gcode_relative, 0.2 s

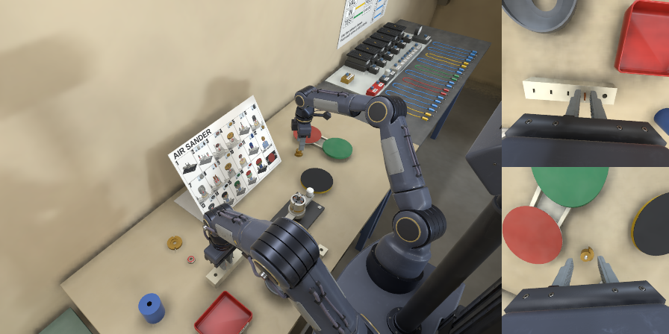R 579 -404 62, 0 0 -100, -65 76 0, 46. L 460 184 53, 0 0 -100, 1 100 0, 17. Base. Camera 89 508 969, 44 -54 -72, -77 -63 -1

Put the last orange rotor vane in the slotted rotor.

T2 G91 G1 X0.3 Y0.4 Z-0.9 A0.0 B0.0 C0.0 S0.3
